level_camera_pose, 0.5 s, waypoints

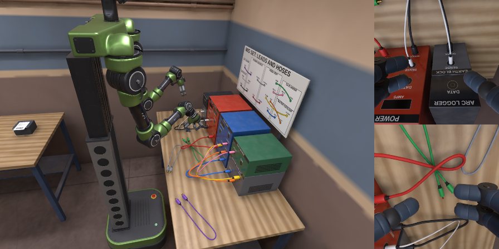R 79 853 1176, -2 99 15, -99 0 -13, 36, tips 0 -27 129, 12 26 131, -12 26 131. L 11 731 1543, 35 94 -1, 1 1 100, 60, tips 0 39 137, 12 -38 138, -12 -38 138. Base. Camera 1061, 2 56 83, 100 -4 0
R520713544498599515401500487036t500500500i500500500m500500500 L503683636535594499501501600060t500500500i500500500m500500500 B500500500

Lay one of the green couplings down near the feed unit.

R519714548497599515402500482036i500499500m500499500 L503683638535594500500500600060t500499500i500501500m500501500
